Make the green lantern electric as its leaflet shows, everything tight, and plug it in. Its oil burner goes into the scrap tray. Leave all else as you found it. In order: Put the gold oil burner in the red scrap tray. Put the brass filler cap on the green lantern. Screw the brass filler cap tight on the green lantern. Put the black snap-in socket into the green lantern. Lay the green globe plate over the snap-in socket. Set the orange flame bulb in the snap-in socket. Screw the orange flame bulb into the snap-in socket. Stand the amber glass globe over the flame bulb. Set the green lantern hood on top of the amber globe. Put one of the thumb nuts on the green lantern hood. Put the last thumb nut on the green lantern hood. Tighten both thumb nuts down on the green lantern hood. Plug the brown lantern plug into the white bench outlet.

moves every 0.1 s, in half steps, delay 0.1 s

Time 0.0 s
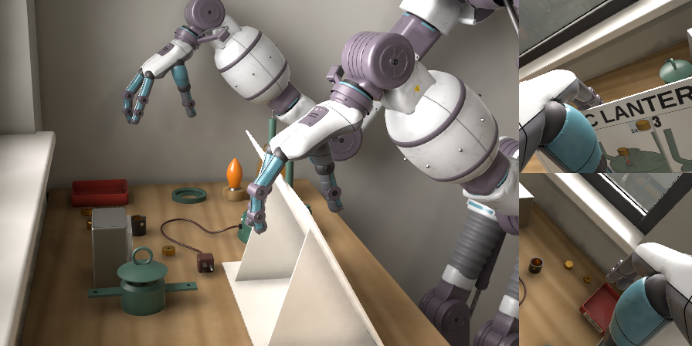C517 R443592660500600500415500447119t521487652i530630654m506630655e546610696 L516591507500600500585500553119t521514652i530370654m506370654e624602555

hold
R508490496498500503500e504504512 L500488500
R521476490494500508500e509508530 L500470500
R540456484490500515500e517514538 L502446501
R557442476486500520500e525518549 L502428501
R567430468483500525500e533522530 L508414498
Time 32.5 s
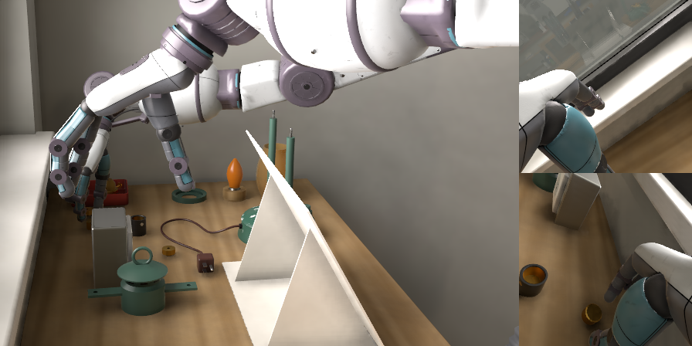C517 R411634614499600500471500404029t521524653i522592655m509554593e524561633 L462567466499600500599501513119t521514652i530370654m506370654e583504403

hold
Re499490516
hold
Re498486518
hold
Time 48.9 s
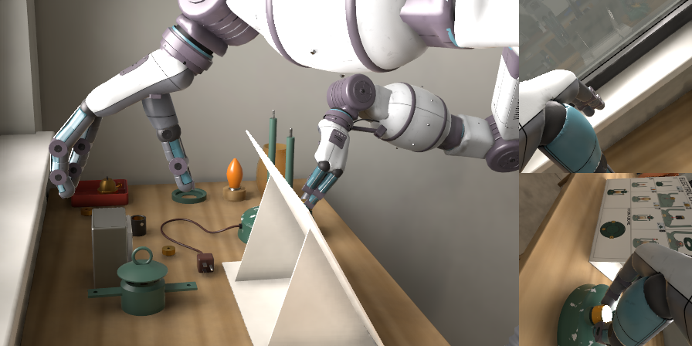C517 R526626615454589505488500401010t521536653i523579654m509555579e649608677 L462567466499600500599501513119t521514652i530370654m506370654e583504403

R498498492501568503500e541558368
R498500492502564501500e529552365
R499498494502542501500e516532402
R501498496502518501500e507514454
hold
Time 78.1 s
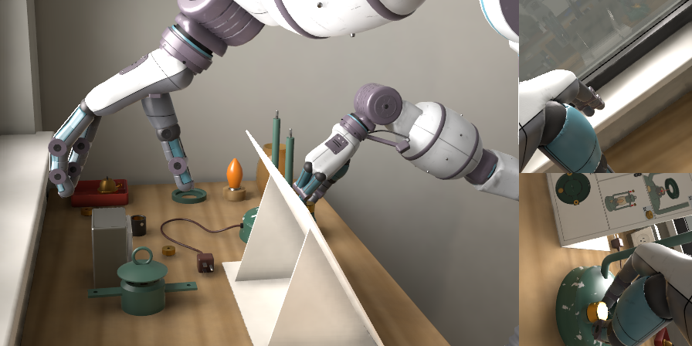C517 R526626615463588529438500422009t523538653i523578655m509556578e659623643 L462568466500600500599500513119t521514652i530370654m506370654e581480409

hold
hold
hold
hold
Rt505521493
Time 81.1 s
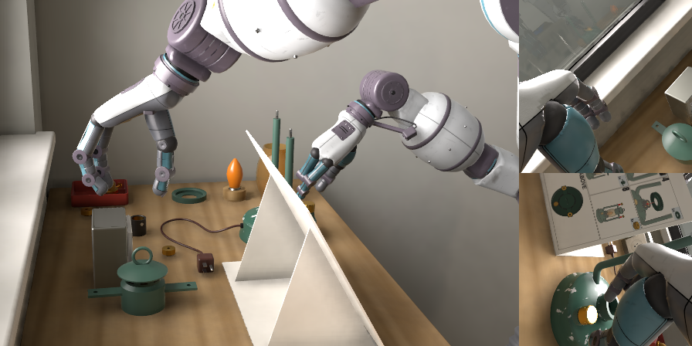C517 R529619614463589527439498421030t522524653i522593655m508554592e658622645 L456580502500600500599500489063t521484653i533401655m509401655e560485424

R499502504 L498500503t500499500i500502500m500502500
L499500502t499500500i500501500m500501500
Lt499502500i500501500
Li500501500
hold
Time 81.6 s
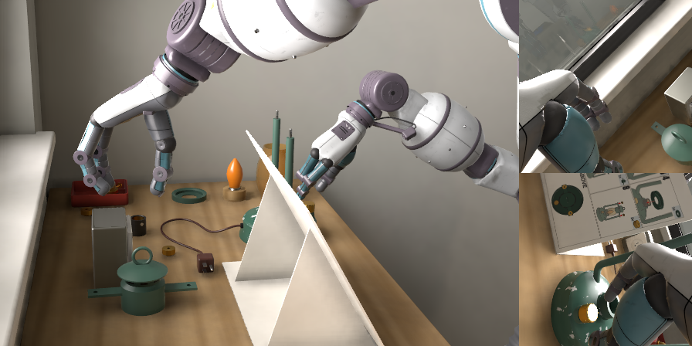C517 R529619615463589527439498421030t522523653i522593655m508554593e658622645 L455581502500600500599500489057t521481653i534404654m509404654e560485424

hold
R501494520494498501500t500498500i500501499 L495508518500504500500
R502486543491496503500t500495500i500504499 L490516539500508500500
R504476568486496503500t500492500i500508500 L488524564500512500500
R502470586482496502500t500490500i500510500e518472558 L485528582500516500500e456512547
R498462598476498503500t500489500i500511500e513474555 L484534595500518500500e448514559
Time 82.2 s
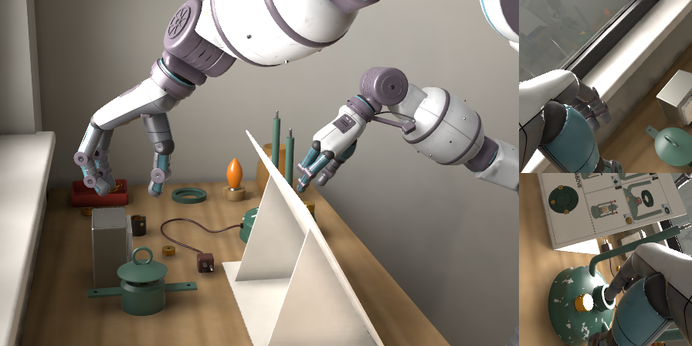C517 R529616622461590521440493420037t522519653i522598654m508554593e660619652 L454583509500600500599500484056t521480653i534404655m509404654e556487428

R496456601474502502500t500488500i500511500e505478549 L482536601500520500500e445518567
R491450603477508499500t500488500i500511500e490482544 L482540604500520500500e447526568
R482442597475514498500t500489500i500510500e472488537 L481536603500520500500e450526570
R474440584475520495500t500489500i500510500e456496528 L481536603502520501500e453528572
R467442567473526494500 L483544602502520501500e455534573
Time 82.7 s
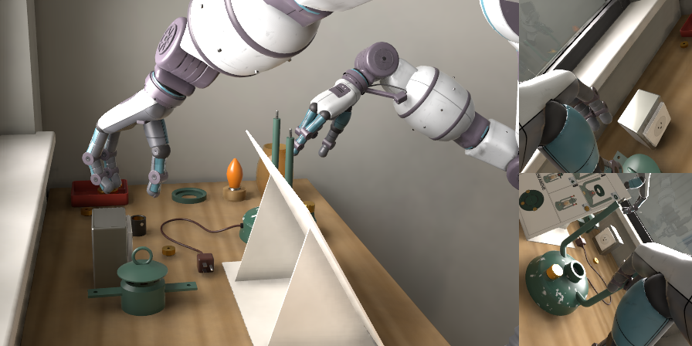C517 R528604646461592503438476426064t521501653i522615655m508554593e660614664 L449592535500600500595500468056t521480653i534404655m509404654e543492445

R456438547473526494500 L482536604502520501500e458532576
R451438529474524492500 L480536605500520500500e459534581
R448442516477522491500 L481540603500520500500e461538582
R449442504480520491500 L481536603501520503500e468538582
R460454499484514492500 L482536604502520501500e473542583
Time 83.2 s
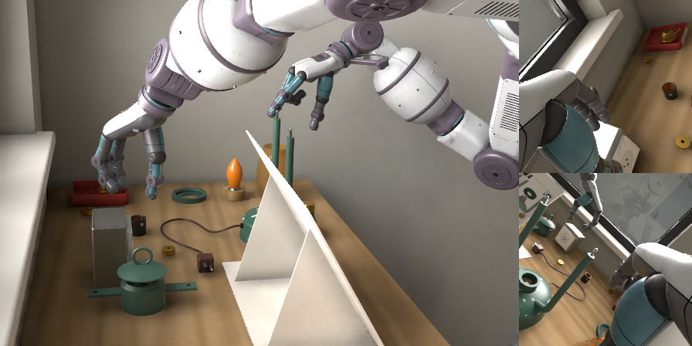C517 R517589656466593489422466447074t521493653i522622655m508554593e642614670 L445602561501600500587499451056t521480653i534404655m509404654e532500465

R471462500492508494500 L482534604502520501500e476546585
R487482498 L483540602502520501500e478556586
R496492499498502499500 L482538604501520503500e484558588
L482538601501520503500e489562591
L484540598501520503500
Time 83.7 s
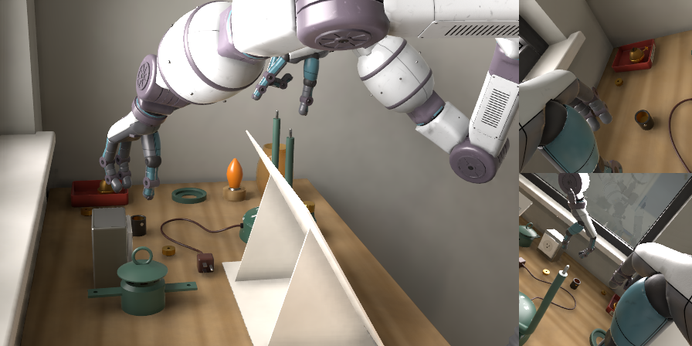C517 R511581656470594484417466455074t521494653i522622655m508554593e631613674 L440611587501600500577499437056t521480653i534404655m509404654e526513488

R500500500 L485540582501516503500e501580576
L489542563502512501500e508588559
L494542534e512580535
L497536512e512560515
L499522502501500503500e508534503
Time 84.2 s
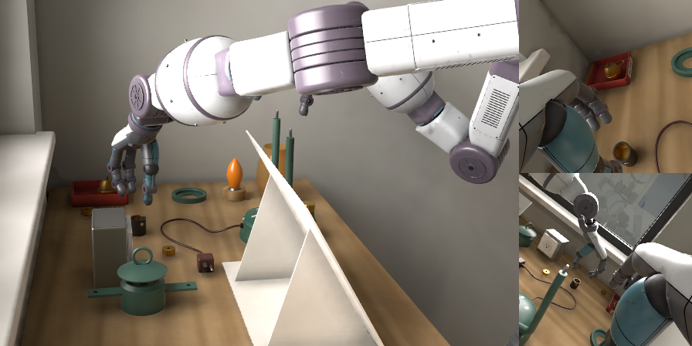C517 R511581656470594484417466456074t521494653i522622655m508554593e631613674 L437622606501600500569499427056t521480653i534404655m509404654e527533506

hold
hold
hold
hold
hold
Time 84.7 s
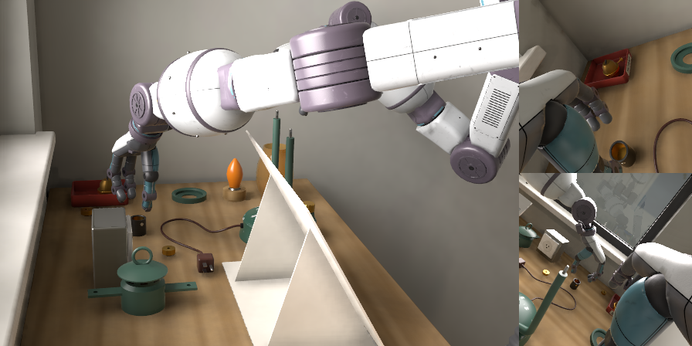C517 R511581656470594484417466456074t521494653i522622655m508554593e631613674 L437624607500600500569500427056t521480653i534404655m509404654e528537506

L499500497
R499498497
L501500498
hold
L501500498
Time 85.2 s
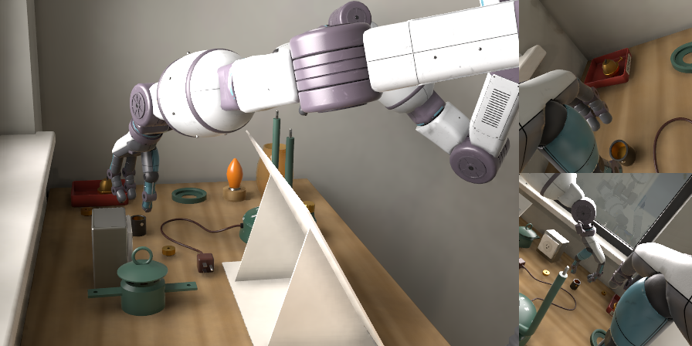C517 R511581656470594484417466456074t521494653i522622655m508554593e631613674 L437624606500600500569500427056t521480653i534404655m509404654e528537506

hold
hold
Le498490503
Le494474508
L499498502e492462512
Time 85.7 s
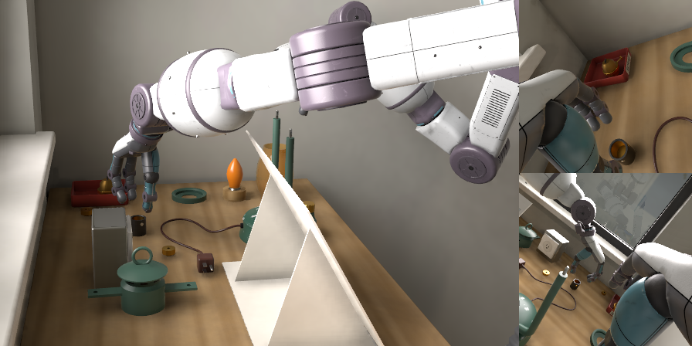C517 R511581656470594484417466456074t521494653i522622655m508554593e631613674 L437625606500600500569500427056t521480653i534404655m509404654e528537506

Le491458513
Le493460514
Le495468511
hold
hold
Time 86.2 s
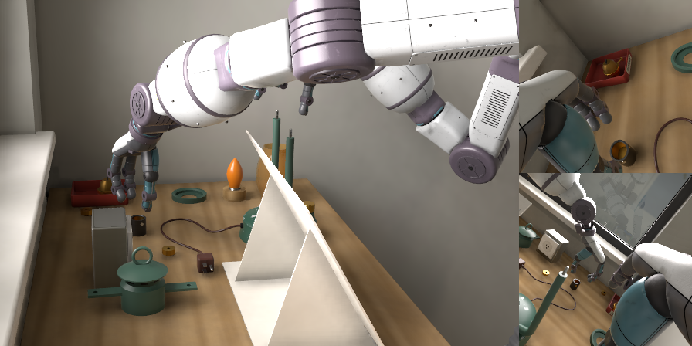C517 R511581656470594484417466456074t521494653i522622655m508554593e631613674 L437624606500600500569500427056t521480653i534404655m509404654e526527509

hold
hold
hold
L500508500
L502516501e503522502
L502526501e506538502
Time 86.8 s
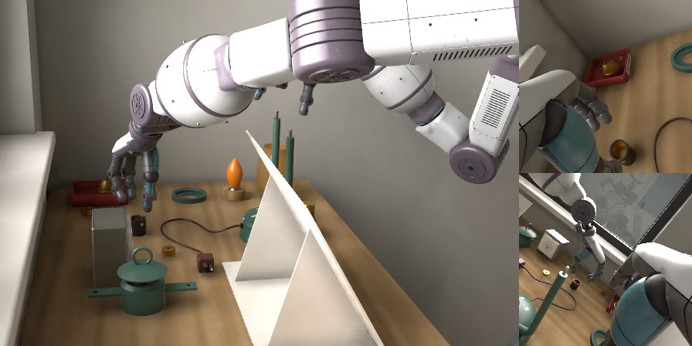C517 R511581656470594484417466456074t521494653i522622655m508554593e631613674 L437625606500600500569500427056t521480653i534404655m509404654e526527509

L502532501e507546500
L500534500e509550501
L502532501e509548501
L499524502e508538503
L500520500e508530503
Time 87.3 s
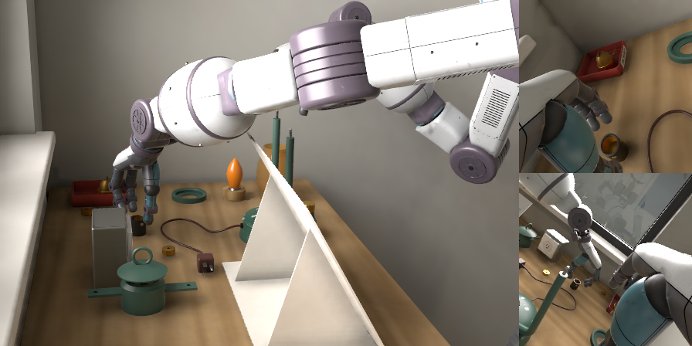C517 R511581656470594484417466456074t521494653i522622655m508554593e631613674 L438632607501600500569500427056t521480653i534404655m509404654e528538509

L500514500e506524502
L500506500e504516501
Le502512501
hold
hold
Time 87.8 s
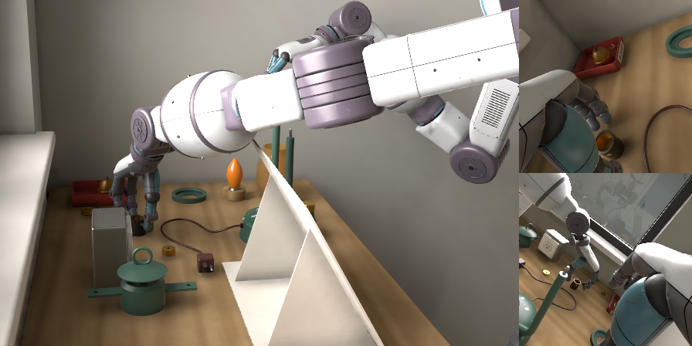C517 R511581656470594484417466456074t521494653i522622655m508554593e631613674 L438636607500600500569500427056t521480653i534404655m509404654e529544510

hold
Lt500499500i500502500m500501500
Lt500495500i500505500m500505500
Lt500492500i500508500m500508500
Lt500489500i500510500m500510500
Lt500490500i500511500m500511500
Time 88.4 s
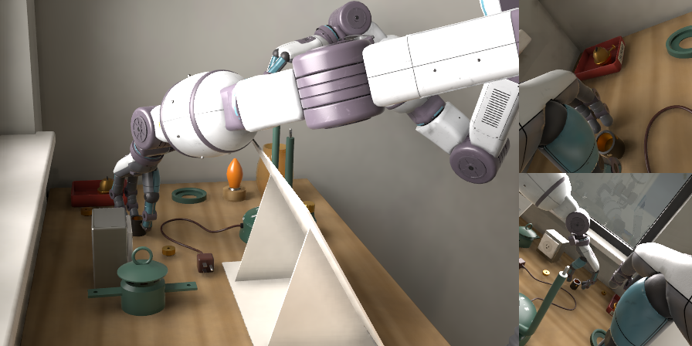C517 R511581656470594484417466456074t521494653i522622655m508554593e631613674 L438635607500600500569500427044t521474653i534410655m509410654e529544510

Lt500490500i500511500m500511500
Lt500491500i500505500m500505500
Lt500502500i500501500m501500500
Lt501492497i499505498m500504498
Lt502482494i498510497m499510496
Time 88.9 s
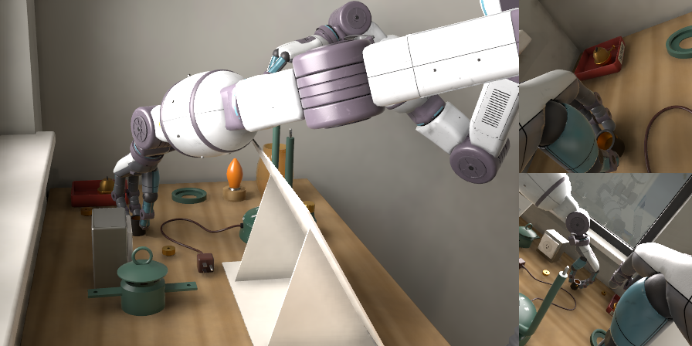C517 R511581656470594484417466456074t521494653i522622655m508554593e631613674 L438635607500600500569500427028t521467654i534419655m509419655e529544510

Lt503473492i498513496m499513495
hold
L500500500t503474492i498514496m500513495
hold
hold
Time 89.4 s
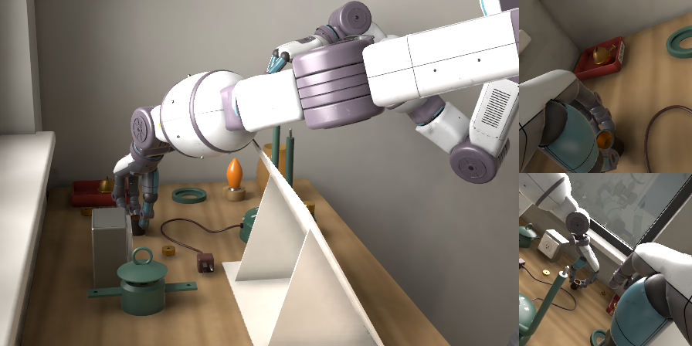C517 R511581656470594484417466456074t521494653i522622655m508554593e631613674 L438635607500600500569500427024t522464653i533421654m509420654e529544510

L500492500
L501484498e500502490
L508470498e499500477
L523462499498498499500e499502463
L547452503498492499500e497490444
